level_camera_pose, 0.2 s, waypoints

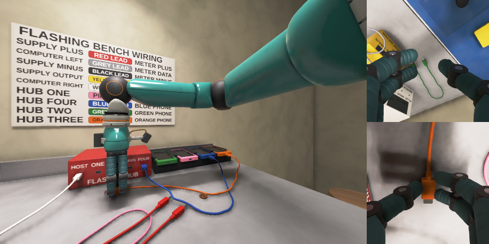R -165 158 303, 0 100 0, 50 1 -87, 12, tips 0 -14 145, 12 15 146, -12 14 146. L -476 -50 -231, -20 98 7, -32 0 -95, 24, tips 0 21 146, 12 -20 147, -12 -20 147. Base. Head -45 0. Camera 185, 0 0 100, 100 0 0
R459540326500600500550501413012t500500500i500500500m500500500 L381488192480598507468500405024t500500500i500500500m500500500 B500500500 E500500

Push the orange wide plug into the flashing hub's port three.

R459537326500600500550500413000t500507498i500493498m500494498 Li500501500
